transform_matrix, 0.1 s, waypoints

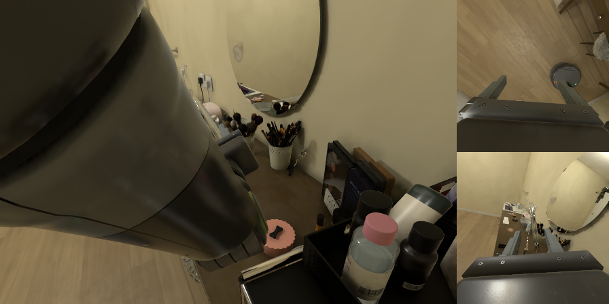R 304 -493 307, 88 47 -3, 44 -81 39, 49. L 470 640 566, 0 0 -100, 0 -100 0, 110. Camera -22 -661 484, 80 33 -49, 33 -94 -9
right matrix: -0.160 0.443 0.882 0.304 0.359 -0.806 0.470 -0.493 0.919 0.392 -0.030 0.307; gripper: 0.049
left matrix: 1.000 0.000 -0.002 0.470 0.000 -1.000 0.000 0.640 -0.002 0.000 -1.000 0.566; gripper: 0.110

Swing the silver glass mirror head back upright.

right matrix: -0.186 0.473 0.861 0.307 0.365 -0.780 0.508 -0.497 0.912 0.409 -0.028 0.309
left matrix: 1.000 0.000 -0.001 0.470 0.000 -1.000 0.000 0.640 -0.001 0.000 -1.000 0.566
